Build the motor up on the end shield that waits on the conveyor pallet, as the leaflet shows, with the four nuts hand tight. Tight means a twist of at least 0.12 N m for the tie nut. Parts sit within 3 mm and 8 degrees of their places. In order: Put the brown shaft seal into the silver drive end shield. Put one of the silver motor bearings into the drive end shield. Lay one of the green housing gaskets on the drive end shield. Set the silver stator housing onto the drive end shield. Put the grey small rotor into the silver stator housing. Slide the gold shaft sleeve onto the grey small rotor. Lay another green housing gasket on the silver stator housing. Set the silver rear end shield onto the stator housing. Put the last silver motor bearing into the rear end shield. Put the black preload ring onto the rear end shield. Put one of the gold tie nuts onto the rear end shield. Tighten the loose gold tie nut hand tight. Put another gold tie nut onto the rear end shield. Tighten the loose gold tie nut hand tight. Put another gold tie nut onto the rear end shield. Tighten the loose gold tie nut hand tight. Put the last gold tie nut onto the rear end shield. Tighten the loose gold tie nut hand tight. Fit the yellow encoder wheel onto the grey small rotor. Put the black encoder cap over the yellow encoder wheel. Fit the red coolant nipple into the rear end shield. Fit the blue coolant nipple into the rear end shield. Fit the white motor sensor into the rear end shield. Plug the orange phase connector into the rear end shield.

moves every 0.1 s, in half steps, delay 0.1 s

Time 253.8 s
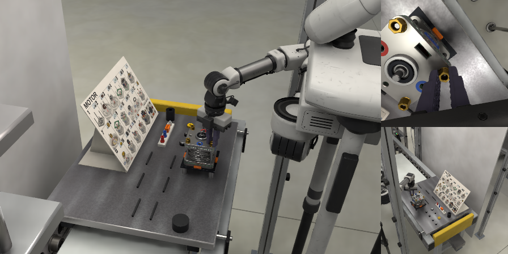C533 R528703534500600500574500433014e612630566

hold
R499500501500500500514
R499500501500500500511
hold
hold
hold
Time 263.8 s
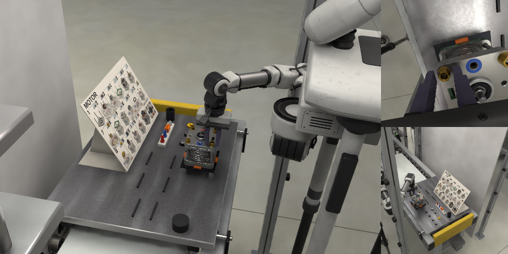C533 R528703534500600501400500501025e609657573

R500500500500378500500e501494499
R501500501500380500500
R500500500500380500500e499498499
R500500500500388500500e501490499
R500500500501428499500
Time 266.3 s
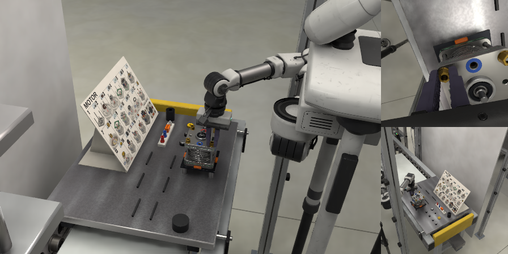C533 R528703534500600500407500536014e612641570

R499500501500616500500e500458486
R499500501500616500500e499486496
R500500503500616500500e501498499
R501500501500616500500e501508501
R500500500500616500500e500492497
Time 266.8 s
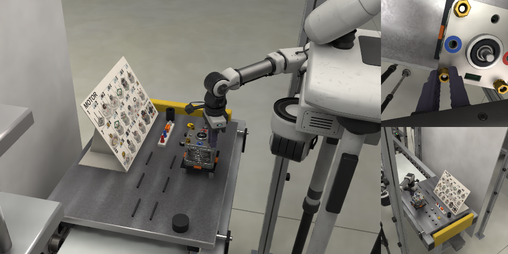C533 R529703534500600500495500600014e612635567

R499500501500616500500e499502501
R499500501500616500500e497498500
R500500503500612500500e499512504
R501500501500596500500e501506501
R500500503500576500500
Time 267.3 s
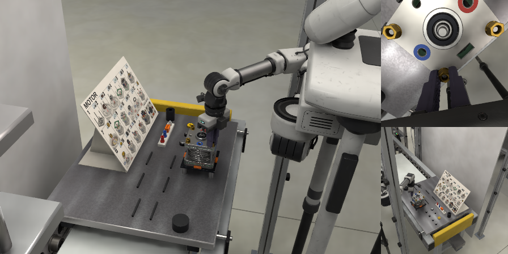C533 R529703534500600500576500564014e612635567

R500500503500566500500e500486494
R500500503500564500500e497510503
R501500501500564500500e497512503
R501500501500562500500
R500500500500540500500
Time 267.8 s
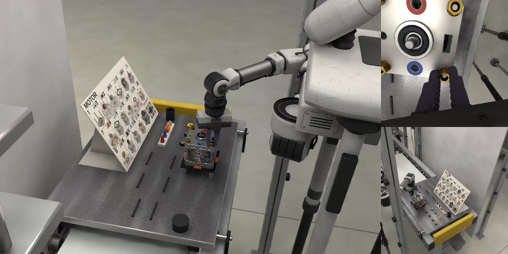C533 R529703534500600500599500511014e612635568

hold
R500500500500504500500
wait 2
R500500500500502500514
R500500500500502500512
hold
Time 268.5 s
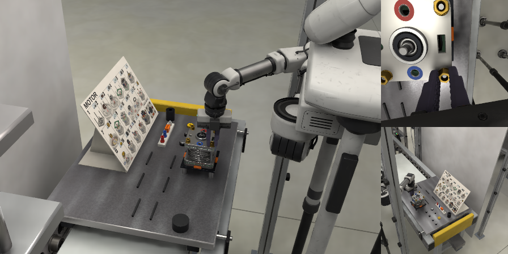C533 R529703534500600500600500499017e612634567

hold
hold
hold
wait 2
R500474506500500500519
R497452514
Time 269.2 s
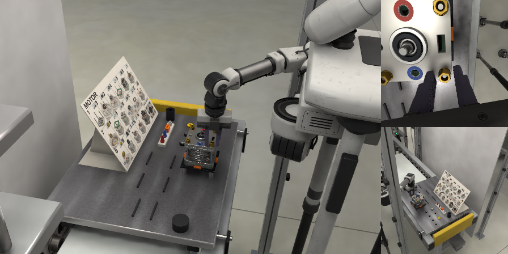C533 R529703534500600500600500498026e613633567

R492450537
R485464564
R481482585
R479500598e497522509
R479512603e490526513
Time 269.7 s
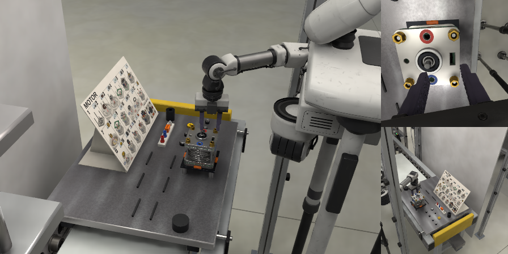C533 R525694549500600499600500498045e614634566

R477518603e485526516
R477528603
R475536602
R477540601
R479538598
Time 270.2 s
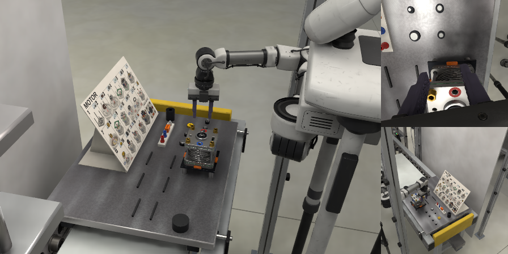C533 R520699573500600499600500498045e610639570

R481542596
R479546592
R478554591
R478558588
R479568581
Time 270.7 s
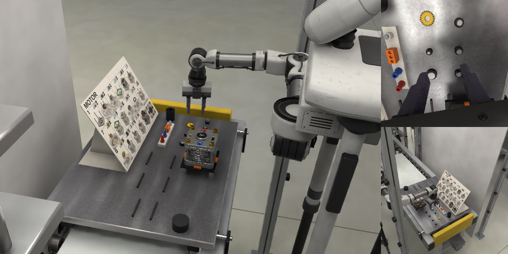C533 R515711598500600499600500498045e602647574

R482574572
R486570554
R492556531
R496532513
R499512504
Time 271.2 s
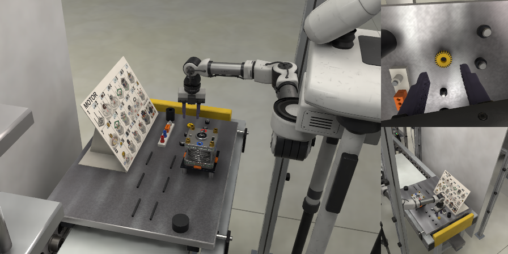C533 R511729614500600499600500498045e593658577

hold
hold
R500522500
R500542503
R500546503
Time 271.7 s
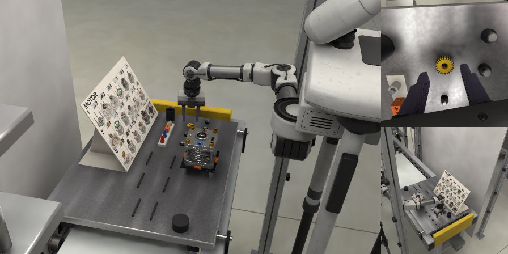C533 R511733614500600500600500498045e592661577

R500536503
R501520501
hold
hold
hold
R500500500501500499460
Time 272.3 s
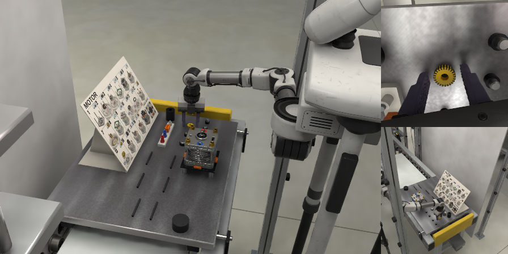C533 R511738615500600500600500498045e592663577

R501498499501500499460
R501500499500500500460
R500500500
R500500500500500500470
hold
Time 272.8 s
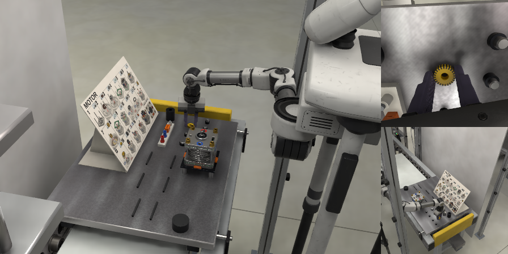C533 R511738615500600500600500498029e592663577

R500500500
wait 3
R500472494
R501442487
R504422467500498500500e521466496
R507418442e530462493
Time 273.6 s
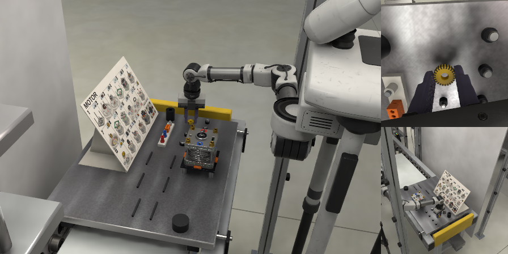C533 R512728611500600501600500498029e594658577

R509422425e535458490
R509428416497498500500e531454488
R511434412497498500500e530456487
R512438411499498499500e528458486
R514440409500498500500
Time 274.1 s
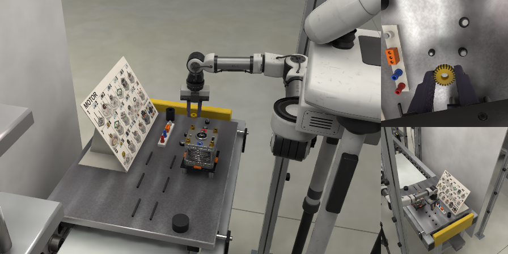C533 R514710590500600501600500500029e603646573

R515444408
R514444407497498500500
R512446405
R511452401497496500500
R512460397
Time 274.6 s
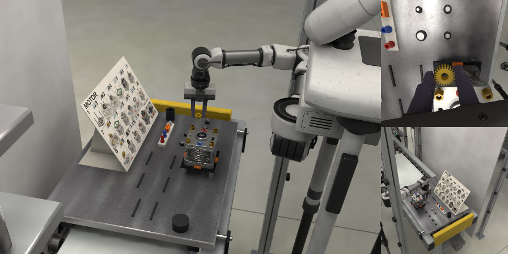C533 R518697568500600501600500502029e608638570

R512474402499498499500
R509490414
R507510439
R505524466499498501500e496512504
R503520486
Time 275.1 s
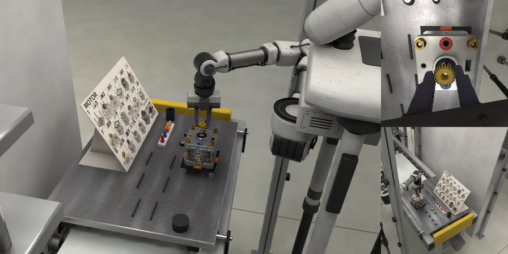C533 R520694547500600501600500503029e608632568

hold
hold
R500500500
R500502500
R500510500
R499518499
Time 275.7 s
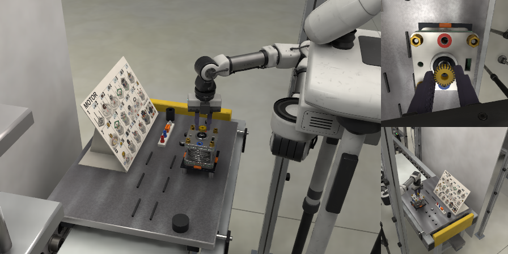C533 R520696546499600500600501504029e608634569

R497520500
R497520500
R500520500
R500518500
R500514500
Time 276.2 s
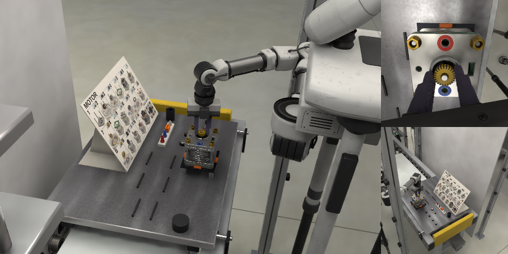C533 R520700546499600500600501504029e607636569

hold
R500508500
R501504499
hold
hold
R500502500499500499514
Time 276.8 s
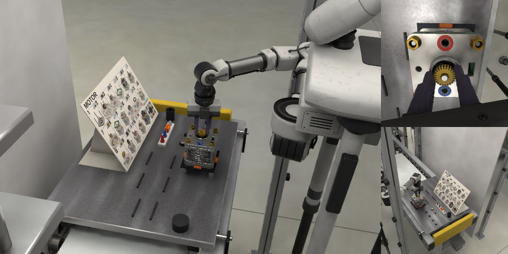C533 R520700546499600500600501504029e608636569

R500502500499500499511
hold
hold
hold
hold
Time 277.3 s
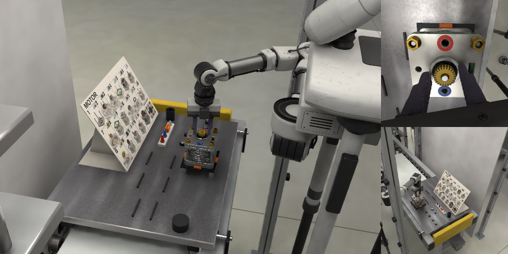C533 R520701546500600500600500504040e607636569

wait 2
R501478496500498500529
R500458489500496500500
R494460466500486500500
R487478442500476500500
R481498425500468500500
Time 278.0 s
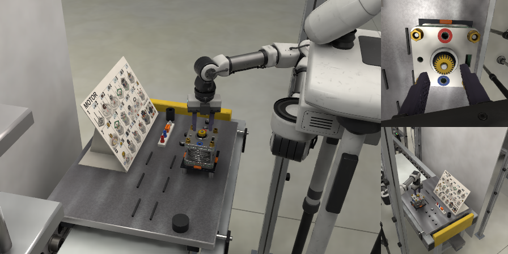C533 R519694541500600500599500511059e604632569

R480510415500466500500
R481516411499464499500e427502515
R481520408499464499500e417502513
R478526408500464500500e405502508
R477528410500466500500
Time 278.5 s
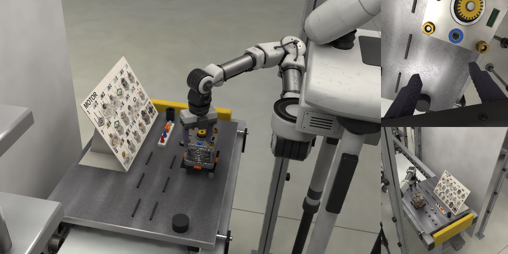C533 R515696521500600500592500538069e589632572

R478530411499466501500e394524502
R481532411499464501500e388544502
R481536411500464500500e383540494
R481540414500464500500
R480542415500464500500
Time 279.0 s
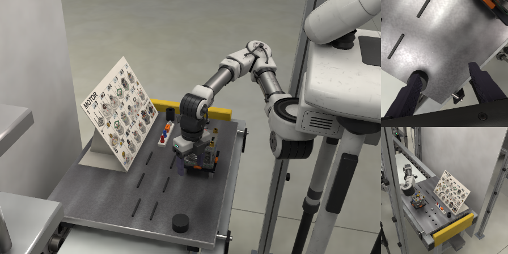C533 R509706496500600500573499568069e554638570

R478546417499464501500
R480552418497466500500
R481556422499468499500
R485552441500476500500
R490542462499484501500
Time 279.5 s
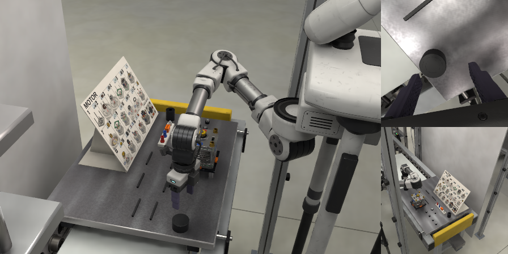C533 R504719475501600500549499587069e528644558

R496524482
hold
hold
hold
R503526503
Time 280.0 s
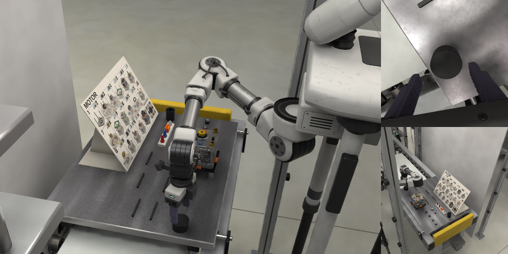C533 R503724471500600499545500589069e526646557

R504552504
R503558503
R500546500501500501500
R500528500
hold
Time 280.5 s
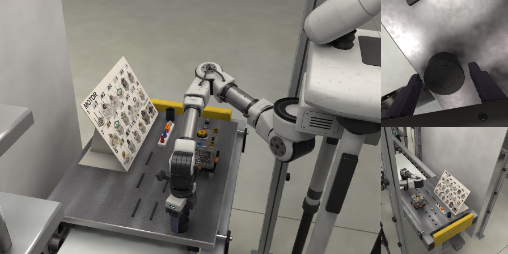C533 R503735472500600500545500589069e523651556

hold
hold
R500500500500500500460
R499500501500500500460
R499500501500500500460
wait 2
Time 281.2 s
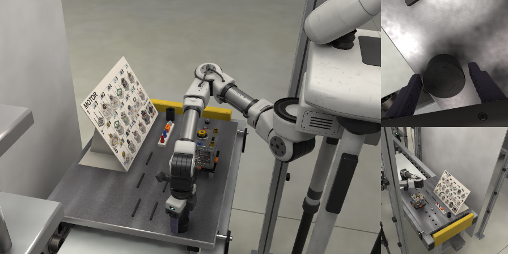C533 R503735472500600500545500589054e524651556

R500500500500500500460
R500500500500500500490
R500500500500500500490
R500500500500500500490
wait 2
R500470503
R501440510
R507420530e548462528
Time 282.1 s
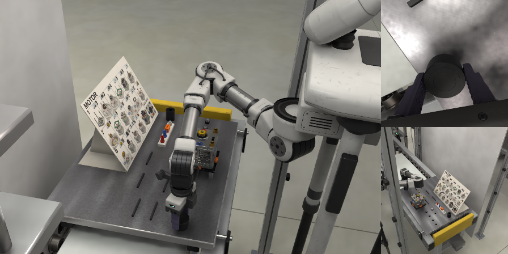C533 R503729473500600500545500589053e526648557

R514416551
R519420569
R520428579
R522438586
R522444589
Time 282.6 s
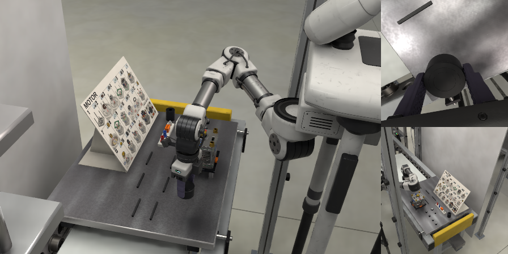C533 R508710490500600500545500589053e551639569

R522448592
R520450593
R519454595e609510518
R520458596e602516511
R522462597e596520505
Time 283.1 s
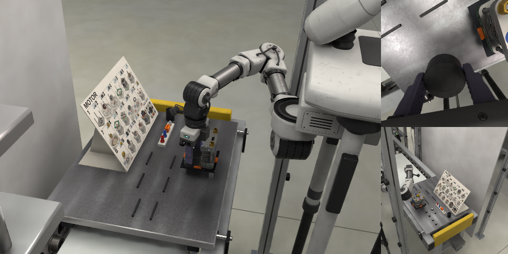C533 R513697515500600500545500589053e581640575

R525464600e592518498
R523470602e585516494
R520478599
R518494588
R515510573
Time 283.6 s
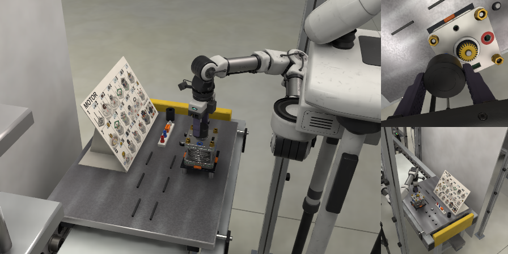C533 R519690540500600500545500589053e602646574

R510526547
R504532521
R501524504
hold
R500500500
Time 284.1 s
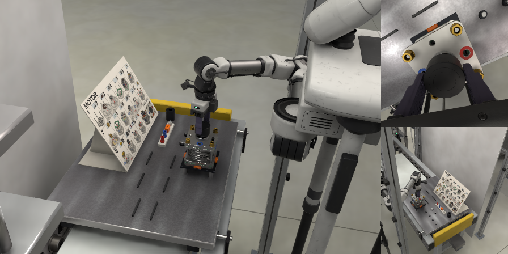C533 R520696546500600500545500589053e606649573

hold
R500502500
R499516501
R496528501
R497528500
R500522500
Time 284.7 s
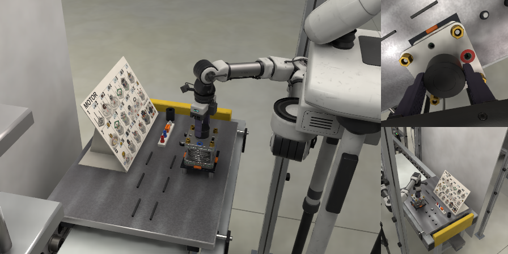C533 R520700547500600500545500589053e605651574

R501518501
R501516501
R501518501
R501516501
R501510501
R501504501
R501502501
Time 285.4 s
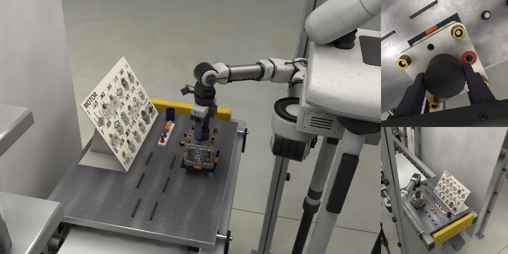C533 R520701547500600500545500589053e606652574

hold
hold
R501502501500500497514
R501502501500500497511
hold
hold
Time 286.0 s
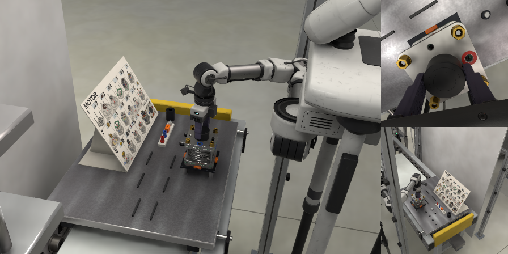C533 R520701547500600500545500589055e606652574

R501502501500500500500
R500500500
hold
hold
R499472501
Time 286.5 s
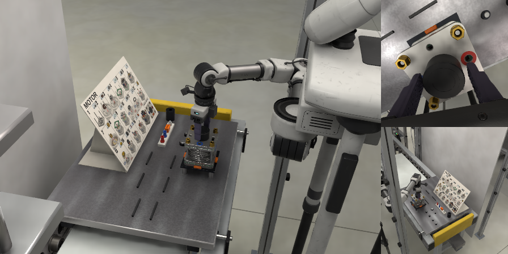C533 R520701547500600500545500589064e606652574

R494444506500504500500
R478444520500518500500
R459466536500534500500
R441498554500548500500
R427526566500558500500e444500512
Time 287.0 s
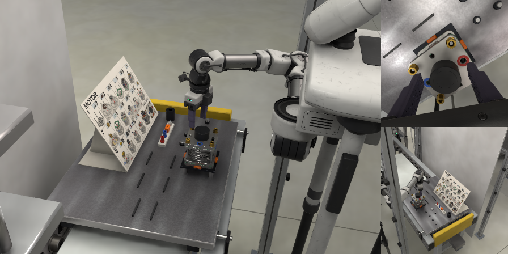C533 R514691552500600500559500580064e602646574

R423546570500562500500
R424556571500562500500
R427560568501560501500
R428564567501556501500
R433574563501552501500
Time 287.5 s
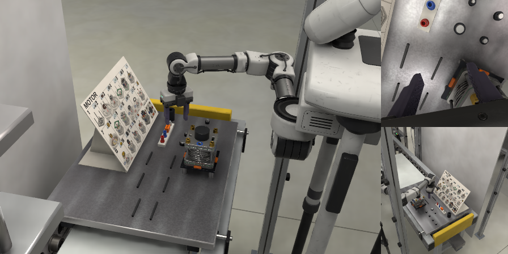C533 R495704570500600499592500538064e586648576

R440580556501548501500
R455572540501536501500
R470558524501522501500
R487534513501510501500
R496512504
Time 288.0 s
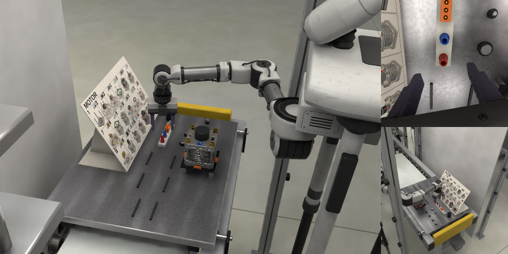C533 R483721581500600499600500507064e573656577

hold
hold
hold
R500500500500500500464
hold
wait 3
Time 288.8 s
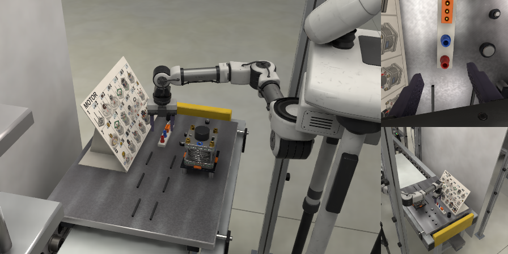C533 R483721581500600500600500506059e573657577

hold
hold
hold
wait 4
R500504500
R501528501
